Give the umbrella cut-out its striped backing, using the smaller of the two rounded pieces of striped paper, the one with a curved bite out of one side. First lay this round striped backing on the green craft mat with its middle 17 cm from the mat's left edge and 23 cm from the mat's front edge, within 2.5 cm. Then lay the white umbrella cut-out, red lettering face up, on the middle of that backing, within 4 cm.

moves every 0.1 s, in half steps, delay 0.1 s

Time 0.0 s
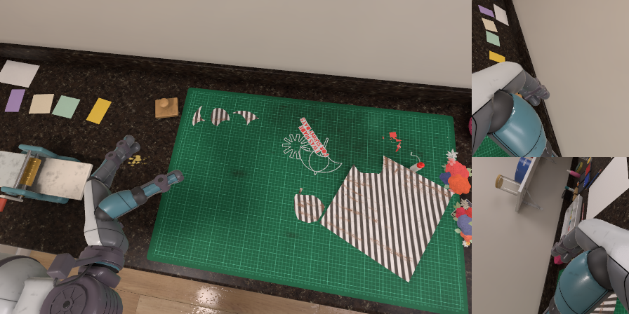C571 R588661202484486598597518518119t521487652i530630654m506630655e568754072 L450622290563518576577469444119t521513652i530370654m506370654e328620227

hold
R500496500e495504509 L500496500
R500486500e484508526 L498488499e499492504
R498474499e475504536 L498478499e498484506
R498466499e472494538 L498468499e498472506
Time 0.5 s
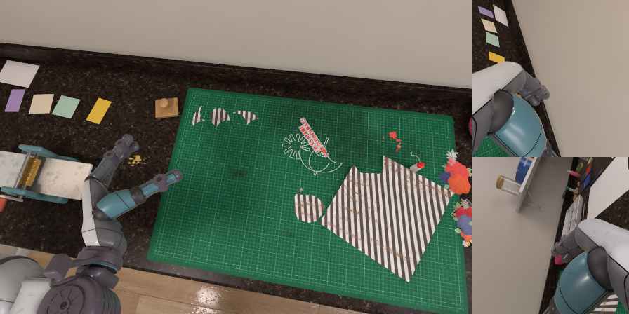C571 R588658201484486598597518518119t521487652i530630654m506630655e565754076 L449619290563518576577469444119t521513652i530370654m506370654e328619228

R498458499e474486538 L499458498e499464504
R500448500e477476541 L499448498e499460502
R500446500e480470538 L500446500e500456500
R500452500501500498500e483468528 L499450502501500498500e500456500
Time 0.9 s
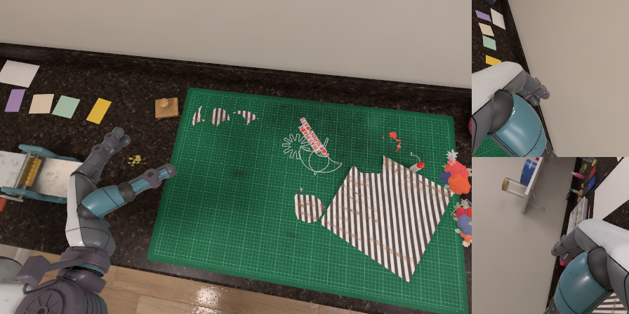C571 R588647201484486598597518518119t521487652i530630654m506630655e560749085 L449608289563518576577469444119t521513652i530370654m506370654e328610228

R500456500e483470522 L500456500e500460500
R500458500e485468521 L501458498e499462502
R500460500e487468517 L500462500e499462502
R500460500e487468517 L500460500e499462502
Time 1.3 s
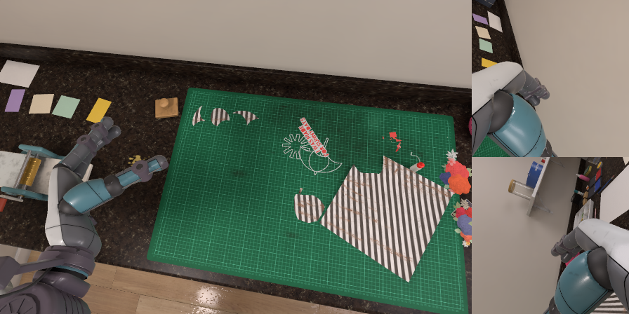C571 R588637201484486598597517519119t521487652i530630654m506630655e557742089 L449599289563518576577468444119t521513652i530370654m506370654e328601228

R500460500e487468517 L498460499e498462501
R500458500e487466517 L498460499e498460499
R500458500e487464515 L500458500e500458500
R500460500e486464512 L500460500e499458502
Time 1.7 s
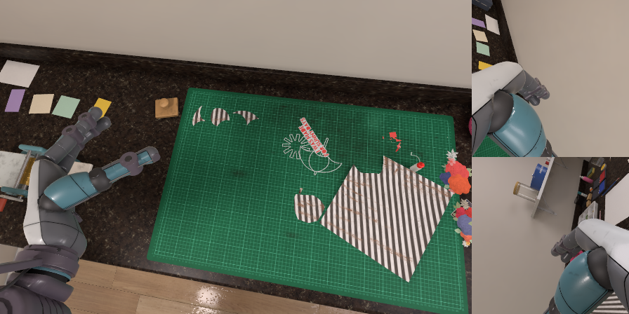C571 R588628201484485598597518518119t521487652i530630654m506630655e554734093 L449589289563518576577468444119t521513652i530370654m506370654e328592228

R500458500e485464514 L500458500e499458502
R500458500e483464514 L500458500e499458502
R498458499e483462514 L500460500e498456499
R498458499e481462515 L500460500e498456499
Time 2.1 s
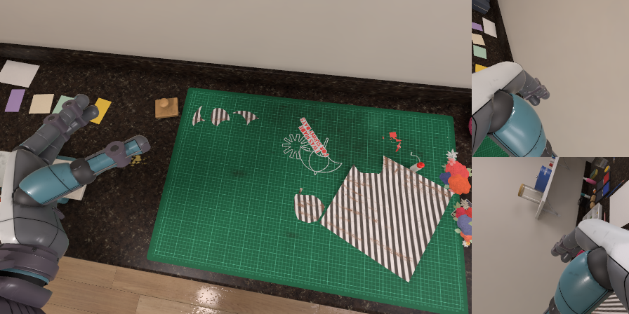C571 R588619201484485598597517519119t521487652i530630654m506630655e551726096 L449580289563518576577468444119t521513652i530370654m506370654e327582228

R500460500e478462517 L500458500e499454502
R501462502e475464515 L500460500e499454502
R501472502e468468509 L502470501e499454504
R502484501e467478507 L504482501e500462506
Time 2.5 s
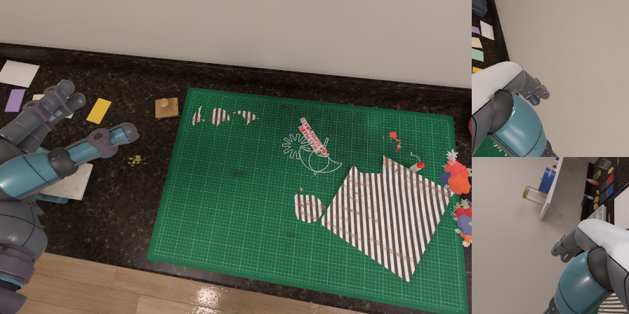C571 R588611201484486598597517518119t521487652i530630654m506630655e546718099 L449572289563518576577468444119t521513652i530370654m506370654e327572229

R502498501499500502500e471494512 L505496504499500502500e502480507
R503506503e486502512
hold
R500496500
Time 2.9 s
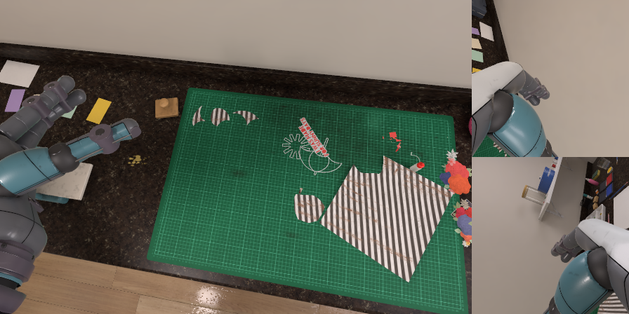C571 R588611202484486598597519518119t521487652i530630654m506630655e542718100 L450572290563519576577469444119t521513652i530370654m506370654e328569230

hold
hold
Lt508495502i500496498m500499500
Lt546468501i502482492m500489498
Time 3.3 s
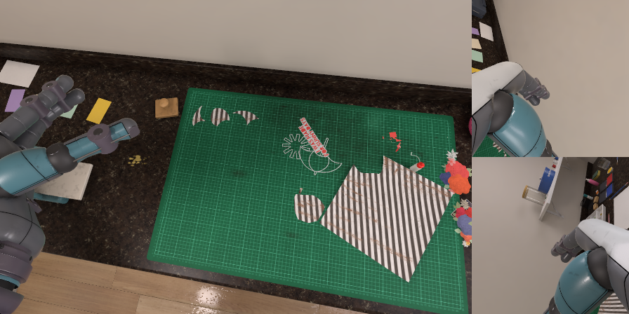C571 R588611201484486598597518518119t521487652i530630654m506630655e542718100 L450572290563518576577469444119t523513652i530370653m506370655e328569230

Lt572431484i504471484m500472494
Lt563400459i506465476m500458485
Lt515393442i506469473m501455475
Lt479422454i504479480m501470478
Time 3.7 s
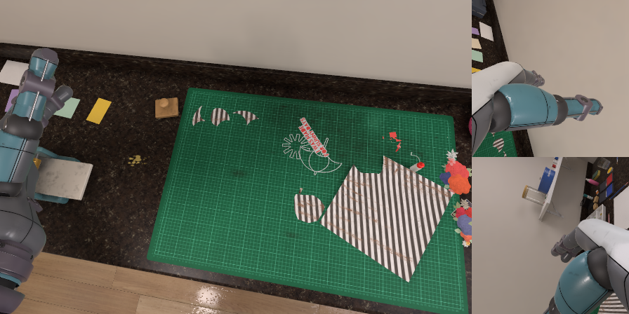C571 R588611202484486598597518518119t521487652i530630654m506630655e542718100 L450572290563518576577469444063t602414616i535335633m506326640e328569230

Lt476463478i502492492m500488490
Lt487490495i499500500m500501501
Lt496509508i491529521m499529519
Lt490527515i489570532m499593519
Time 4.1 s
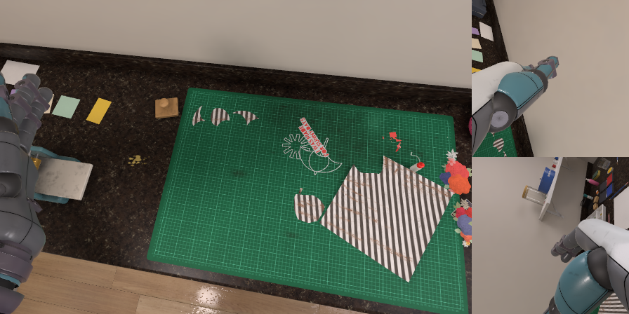C571 R588611202484486598597518518119t521487652i530630654m506630655e542718100 L450572290563518576577469444029t576378597i534336633m506321636e328569230

Lt477543513i491596523m502622475
Lt463553500i497574506m503593448
Lt467542492i500540497m503540450
Lt478525493
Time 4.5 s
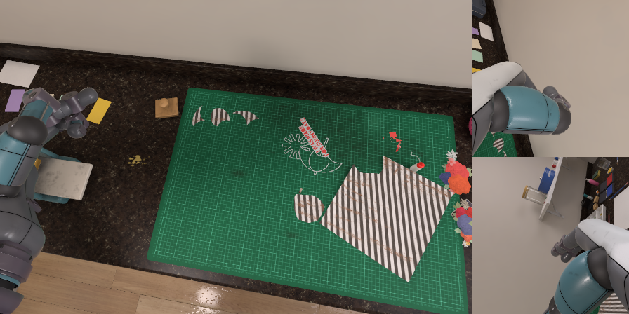C571 R588611202484486598597518518119t521487652i530630654m506630655e542718100 L450572290563518576577469444000t543433606i525431656m508443602e328569230

Lt490510495i500505499m500502492
Lt497502497i500504499m500500495
L500502500t498502498i500503499
L503506503497502497500t498502498i501504499
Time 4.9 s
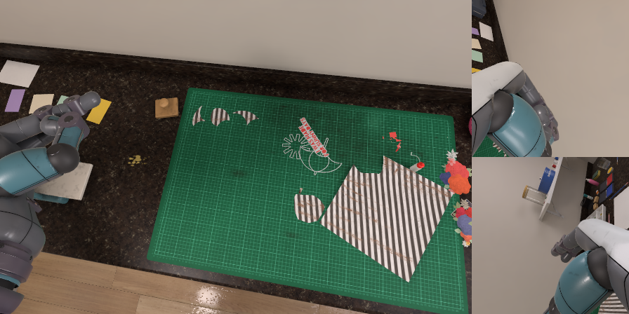C571 R588611202484486598597518518119t521487652i530630654m506630655e542718100 L450572290563518576577469444000t532444602i525434655m508445594e328569230

L508514507492502491500i501504499e501506504
L513524512487504488500t499501499i501504499e501506504
L519536514482504482500t499500499e502510509
L525544516478504477500e502516515
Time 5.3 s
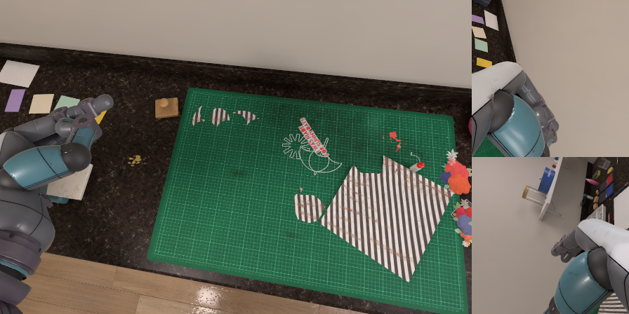C571 R588611201484486598597518518119t521487652i530630654m506630655e542718100 L453577292566519573572457446000t530446600i526439654m508445594e328571231

L530554519471506471500e501520517
L536562519465506464500e501524519
L539570518459504461500e502528521
L544574515453500455500e503532524
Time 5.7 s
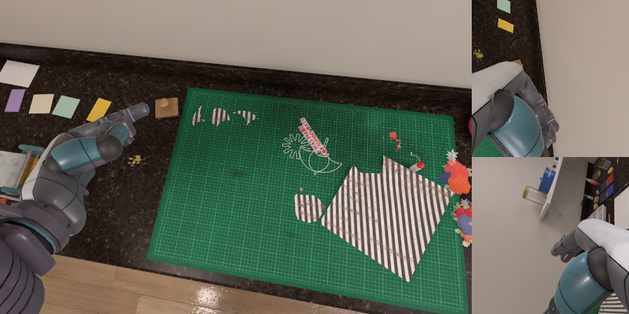C571 R588611202484486598597518518119t521487652i530630654m506630655e542718100 L461590295573518566556428458000t530445600i526439654m508445594e329576236

L548576514448498451500e503534524
L551578511443494447500e505538526
L554580508436490441500e504542528
L554578508430486440500e504546528
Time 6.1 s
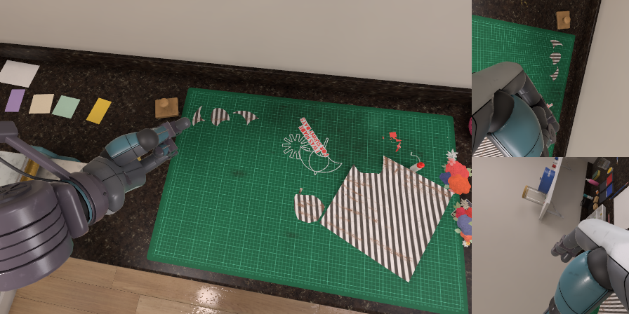C571 R588611201484486598597518518119t521487652i530630654m506630655e542718100 L472607298576515563521402498000t530445600i526439654m508445594e330584242

L554572508425482438500e506548529
L556568508419476436500e508550529
L557560513414472437500e510552530
L553558520412468436500e510556528
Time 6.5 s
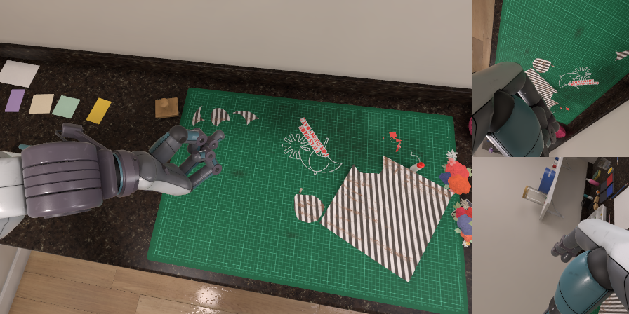C571 R588611201484486598597518518119t521487652i530630654m506630655e542718100 L484622300571519567472420553000t530445600i526439654m508445594e333594248

L548552527408464437500e511556526
L544550536406460439500
L538550549406458439500
L532550560405454440500
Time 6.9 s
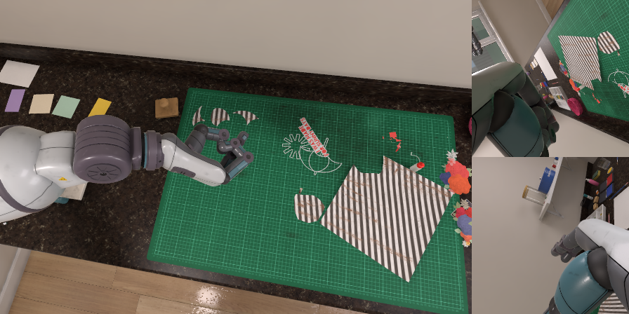C571 R588611201484486598597518518119t521487652i530630654m506630655e542718100 L493634308562537569429490570000t530445600i526439654m508445594e335606254

L523554569407452441500
L512560579410450444500
L503568587414450445500
L494576590418448446500
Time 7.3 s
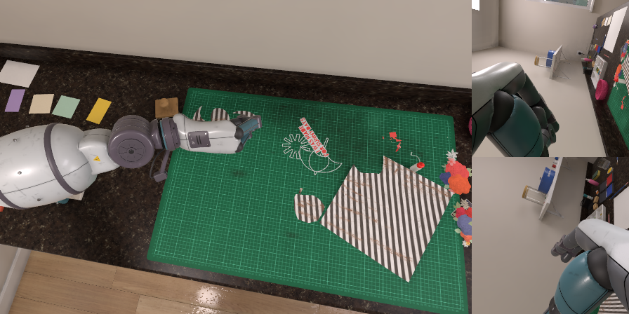C571 R588611201484486598597518518119t521487652i530630654m506630655e542718100 L496648324558558557421558522000t530445600i526439654m508445594e339618258

L484584589421446449500
L474592588426446453500
L465598583433446457500
L457604575441446460500
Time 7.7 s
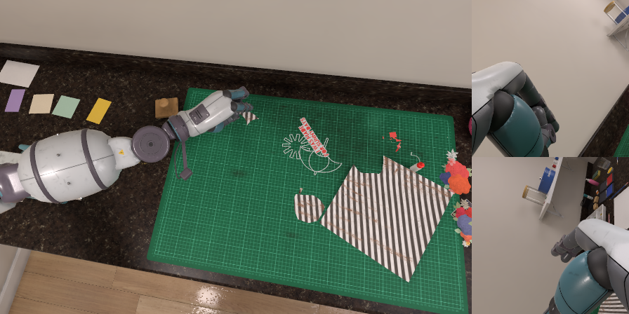C571 R588611202484486598597518518119t521487652i530630654m506630655e542718100 L491667342561566544450575456000t530445600i526439654m508445594e343629261

L449604566448446464500
L446606557455450470500
L446600549460452473500
L449592537465456477500
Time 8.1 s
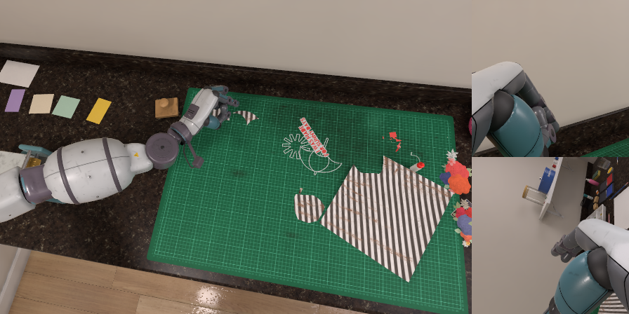C571 R588611202484486598597518518119t521487652i530630654m506630655e542718100 L480689355562567542491559420000t530445600i526439654m508445594e346637262

L452584528472460481500
L456572520477466485500e512522503
L462562516483472489500e510518503
L469544512488476492500e508514502
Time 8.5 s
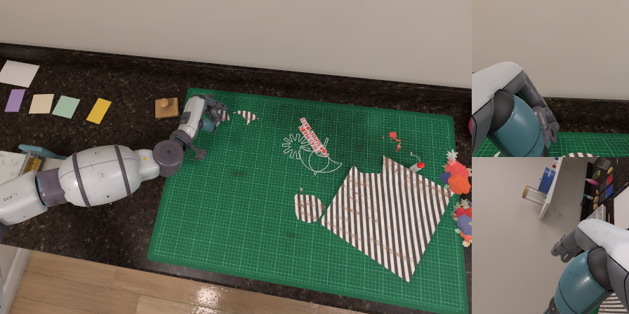C571 R588611202484486598597518518119t521487652i530630654m506630655e542718100 L470705360560566545519543411000t530445600i526439654m508445594e348642263

L478536504488482497500
L489516503494490498500
L496508501
hold
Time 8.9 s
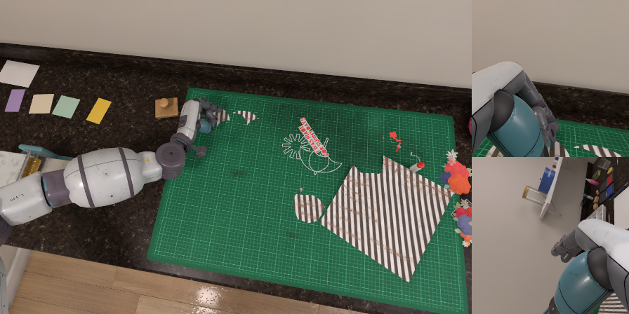C571 R588611202484486598597518518119t521487652i530630654m506630655e542718100 L467710361558567546527537411000t530445600i526439654m508445594e348644263

hold
hold
L498518501
L495536503
L493542502
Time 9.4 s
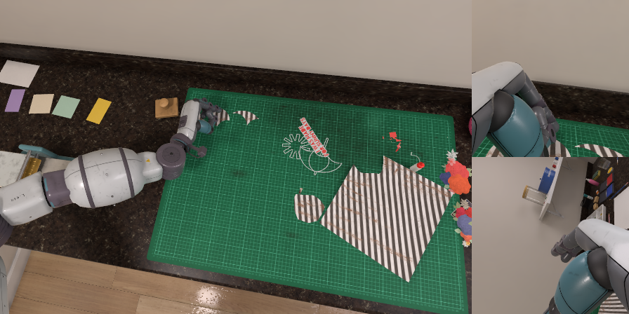C571 R588611201484486598597518518119t521487652i530630654m506630655e542718100 L467713361557568546527537411000t530445600i526439654m508445594e349646263

L495536503
L498530501
L499524496
L501516484
